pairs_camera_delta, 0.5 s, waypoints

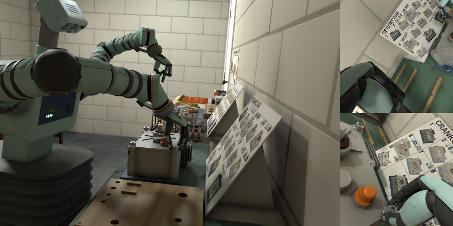R 18 100 921, -6 98 18, 92 -2 40, 12, tips 14 25 105, 17 49 105, 3 51 105. L -30 -139 1284, -6 98 18, -89 -14 44, 0, tips 18 -37 67, 14 -40 105, 5 -37 62. Camera 1241, 6 -98 -18

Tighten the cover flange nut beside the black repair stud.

R: position x=+1 y=-2 z=-1 rotation rx=-0.1 ry=-0.2 rz=-0.2 grip=+10 thumb thumb_x=-1 thumb_y=-2 thumb_z=+0 index index_x=+1 index_y=+8 index_z=+0 middle middle_x=+1 middle_y=+5 middle_z=+0 | L: position x=+0 y=+0 z=+0 thumb thumb_x=+0 thumb_y=+0 thumb_z=+0 index index_x=+0 index_y=+0 index_z=+0 middle middle_x=+0 middle_y=+0 middle_z=+0
